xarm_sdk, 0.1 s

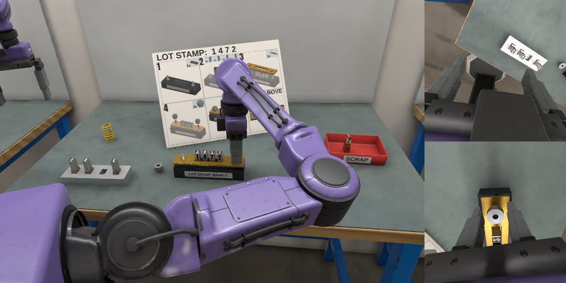R 408 -496 66, -1 0 -100, -97 25 1, 38. L 557 -6 249, 0 0 -100, 0 -100 0, 94. Camera -242 -290 519, 84 -19 -52, -25 -97 -5
right.set_servo_cartesian([408.4, -496.3, 66.3, 179.4, 0.1, -104.4])
right.set_gripper_position(341)
left.set_servo_cartesian([556.6, -6.0, 249.0, 180.0, 0.0, 0.0])
left.set_gripper_position(850)

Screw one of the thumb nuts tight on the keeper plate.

right.set_servo_cartesian([407.8, -495.8, 67.2, 179.8, 0.5, -89.1])
left.set_servo_cartesian([556.6, -6.1, 249.0, 180.0, 0.0, 0.0])
